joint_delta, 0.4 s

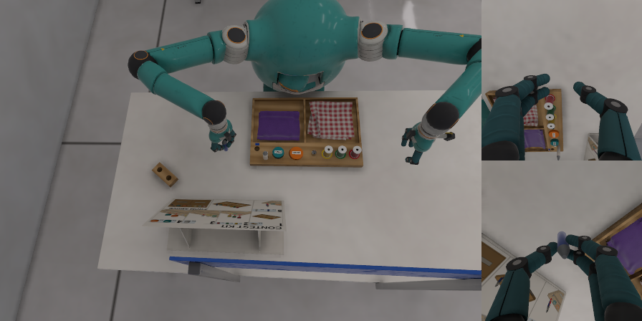R joints 116 94 -75 128 -74 88 101, 405 -269 116, 0 -1 -100, -77 64 0, 7, tips 0 -13 145, 12 14 147, -12 8 147. L joints 118 98 -72 111 -71 98 38, 450 341 174, 0 0 -100, 100 -8 0, 36, tips 0 27 146, 12 -26 147, -12 -27 146. Torso joints 368. Base. Camera 884 -85 1216, -35 -10 -93, -5 99 -9

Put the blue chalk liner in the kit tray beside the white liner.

R524369497532490486663493t500506498i500493498m500496498 L496500498501499496499501t500500500i500499500m500500500 T502
